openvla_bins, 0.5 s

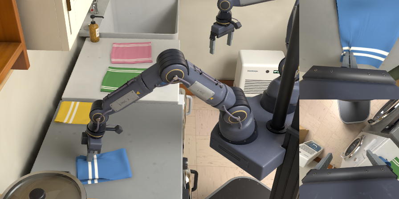R 333 -246 1879, 1 80 60, -76 40 -52, 110. L -231 223 1543, -25 80 54, 18 59 -79, 2. Camera 1117, -1 -80 -60

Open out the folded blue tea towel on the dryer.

128 128 128 128 128 128 255 133 112 109 128 128 128 11
